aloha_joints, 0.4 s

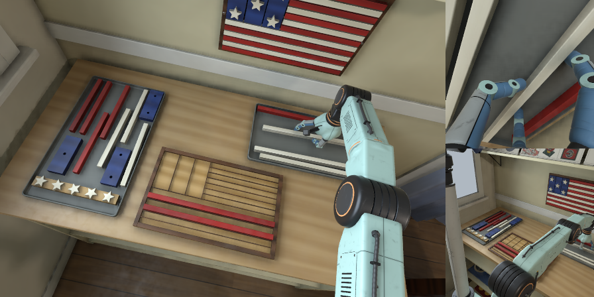R joints 8 76 29 1 68 -9, 709 -103 861, 4 0 -100, 100 0 4, 85, tips 0 2 141, 66 38 147, -64 35 147. Torso joints 319. Base. Camera 194 257 1647, 47 -3 -88, 13 -99 10
[0.144, 1.332, 0.510, 0.017, 1.192, -0.150, 0.60, 0.000, 0.002, 0.141, 0.066, 0.038, 0.147, -0.064, 0.035, 0.147, 0.319, 0.000, 0.000, 0.000]

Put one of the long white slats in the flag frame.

[0.143, 1.357, 0.453, 0.013, 1.258, -0.134, 0.60, 0.000, 0.002, 0.140, 0.066, 0.038, 0.147, -0.064, 0.034, 0.147, 0.320, 0.000, 0.000, 0.000]
